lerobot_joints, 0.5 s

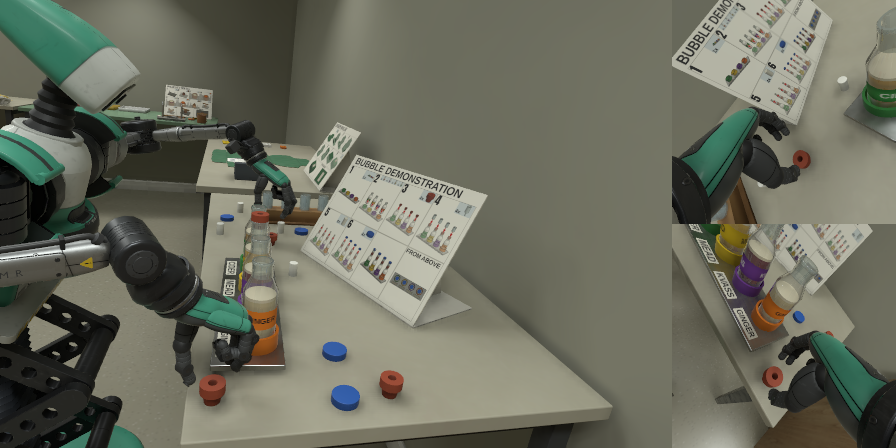R joints 103 116 -83 140 98 -54 -7, 384 -324 855, 0 0 -100, 87 50 0, 48, tips 15 15 124, 24 78 125, 6 78 125, -10 41 66, -21 39 60. L joints 100 82 -72 121 84 -65 19, 520 271 898, 0 0 -100, -93 38 0, 49, tips 15 -15 124, 24 -78 125, 6 -79 125, -10 -40 66, -21 -39 59. Torso joints 129. Base. Camera 385 -835 1231, 26 92 -30, 96 -24 12
{"right_j1.pos": 102.8, "right_j2.pos": 116.0, "right_j3.pos": -82.9, "right_j4.pos": 139.8, "right_j5.pos": 98.5, "right_j6.pos": -54.4, "right_j7.pos": -7.2, "right_grip.pos": 50, "right_thumb_x.pos": 15.2, "right_thumb_y.pos": 15.2, "right_thumb_z.pos": 124.0, "right_index_x.pos": 23.6, "right_index_y.pos": 78.2, "right_index_z.pos": 125.5, "right_middle_x.pos": 6.2, "right_middle_y.pos": 78.1, "right_middle_z.pos": 125.1, "right_ring_x.pos": -9.7, "right_ring_y.pos": 40.6, "right_ring_z.pos": 66.4, "right_little_x.pos": -21.3, "right_little_y.pos": 39.1, "right_little_z.pos": 60.0, "left_j1.pos": 100.0, "left_j2.pos": 81.8, "left_j3.pos": -72.2, "left_j4.pos": 120.7, "left_j5.pos": 84.0, "left_j6.pos": -64.9, "left_j7.pos": 18.8, "left_grip.pos": 51, "left_thumb_x.pos": 15.3, "left_thumb_y.pos": -14.7, "left_thumb_z.pos": 124.2, "left_index_x.pos": 24.0, "left_index_y.pos": -78.4, "left_index_z.pos": 124.9, "left_middle_x.pos": 6.0, "left_middle_y.pos": -78.7, "left_middle_z.pos": 125.0, "left_ring_x.pos": -10.1, "left_ring_y.pos": -40.2, "left_ring_z.pos": 66.2, "left_little_x.pos": -21.1, "left_little_y.pos": -39.0, "left_little_z.pos": 59.4, "t1.pos": 128.9, "forward.pos": 0.0, "left.pos": 0.0, "turn_left.pos": 0.0}

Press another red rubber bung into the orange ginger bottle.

{"right_j1.pos": 102.8, "right_j2.pos": 116.0, "right_j3.pos": -82.9, "right_j4.pos": 139.8, "right_j5.pos": 98.4, "right_j6.pos": -54.4, "right_j7.pos": -7.1, "right_grip.pos": 50, "right_thumb_x.pos": 15.3, "right_thumb_y.pos": 15.1, "right_thumb_z.pos": 124.0, "right_index_x.pos": 23.6, "right_index_y.pos": 78.3, "right_index_z.pos": 125.5, "right_middle_x.pos": 6.2, "right_middle_y.pos": 78.0, "right_middle_z.pos": 125.1, "right_ring_x.pos": -9.7, "right_ring_y.pos": 40.6, "right_ring_z.pos": 66.7, "right_little_x.pos": -21.0, "right_little_y.pos": 38.4, "right_little_z.pos": 59.4, "left_j1.pos": 95.2, "left_j2.pos": 83.5, "left_j3.pos": -74.7, "left_j4.pos": 121.1, "left_j5.pos": 79.0, "left_j6.pos": -58.9, "left_j7.pos": 20.1, "left_grip.pos": 51, "left_thumb_x.pos": 15.4, "left_thumb_y.pos": -14.8, "left_thumb_z.pos": 124.3, "left_index_x.pos": 24.1, "left_index_y.pos": -78.5, "left_index_z.pos": 124.9, "left_middle_x.pos": 5.8, "left_middle_y.pos": -78.9, "left_middle_z.pos": 124.9, "left_ring_x.pos": -10.2, "left_ring_y.pos": -40.0, "left_ring_z.pos": 65.7, "left_little_x.pos": -20.8, "left_little_y.pos": -39.0, "left_little_z.pos": 59.6, "t1.pos": 128.9, "forward.pos": 0.0, "left.pos": 0.0, "turn_left.pos": 0.0}
